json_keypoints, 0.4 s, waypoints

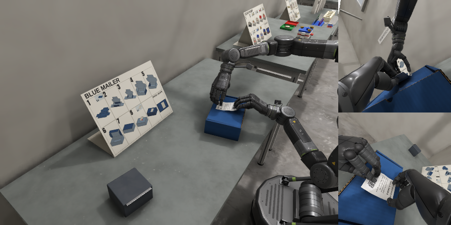R 570 15 889, -1 0 -100, 7 100 0, 43, tips 15 17 124, 21 76 125, 4 76 125, -12 76 121, -27 79 109. L 492 20 888, 88 4 -47, -47 -4 -88, 0, tips 14 -40 124, 21 -50 126, 3 -51 125, -12 -50 121, -27 -49 109. Base. Camera 428 1034 1550, 31 -74 -60, -92 -39 1
{"right": {"points": [570.2, 14.7, 1008.8, 567.2, -16.7, 888.7, 571.8, 46.6, 888.8], "thumb": [15.3, 17.3, 124.5], "index": [20.8, 75.8, 125.3], "middle": [3.7, 75.8, 125.0], "ring": [-12.3, 76.3, 121.3], "little": [-27.5, 78.5, 109.5]}, "left": {"points": [385.7, 14.4, 944.1, 486.9, 19.3, 879.1, 496.3, 20.0, 896.8], "thumb": [14.2, -39.9, 123.9], "index": [20.6, -50.3, 125.6], "middle": [3.5, -51.5, 125.1], "ring": [-12.0, -50.0, 121.4], "little": [-27.2, -48.7, 109.2]}, "base": [0.0, 0.0, 0.000]}

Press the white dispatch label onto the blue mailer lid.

{"right": {"points": [569.5, 22.9, 1002.3, 566.6, -8.7, 882.3, 570.7, 55.1, 882.4], "thumb": [15.2, 17.0, 124.7], "index": [20.8, 76.7, 125.5], "middle": [3.7, 76.8, 125.2], "ring": [-12.2, 76.3, 121.3], "little": [-28.0, 79.2, 109.0]}, "left": {"thumb": [15.2, -50.8, 119.9], "index": [20.3, -46.4, 124.3], "middle": [3.8, -48.3, 123.6], "ring": [-12.0, -49.4, 120.9], "little": [-27.3, -49.0, 109.2]}, "base": [0.0, 0.1, 0.000]}
